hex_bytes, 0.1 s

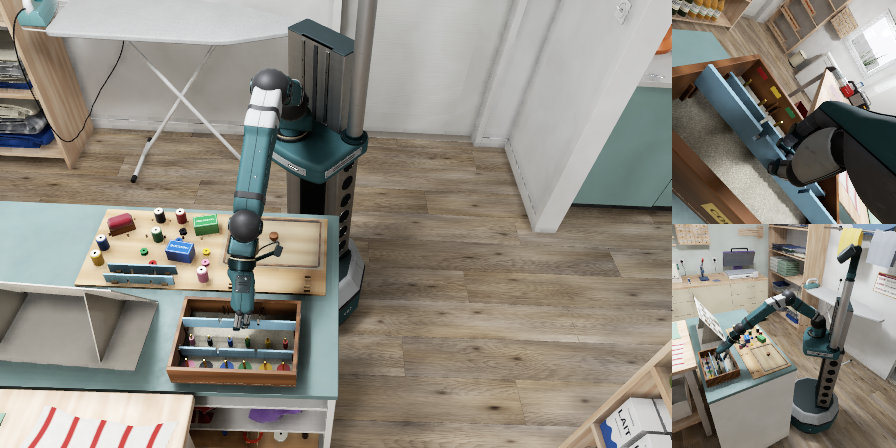R -168 1065 658, -16 98 -10, 9 -9 -99, 0, tips 16 40 124, 21 55 125, 4 54 125. Base. Camera 1133, 4 73 68, 100 -6 0

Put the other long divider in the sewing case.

80280180C800800800FEE800800800800800800800800800800800800
